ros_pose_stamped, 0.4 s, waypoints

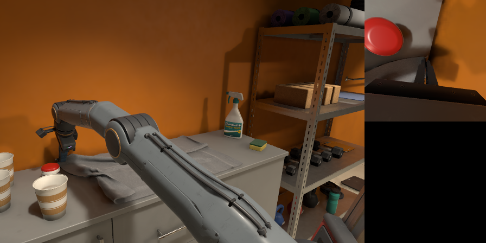R 853 -567 893, 40 -33 -85, 65 -55 52, 5. Camera 190 274 1349, 17 -94 -28, -98 -19 3
pose: {position: {x: 0.8527, y: -0.5665, z: 0.8932}, orientation: {x: 0.873, y: 0.405, z: 0.116, w: 0.245}}
gripper: {position: 0.0049}

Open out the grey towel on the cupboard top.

pose: {position: {x: 0.8403, y: -0.5595, z: 0.9306}, orientation: {x: 0.874, y: 0.403, z: 0.116, w: 0.245}}
gripper: {position: 0.0439}
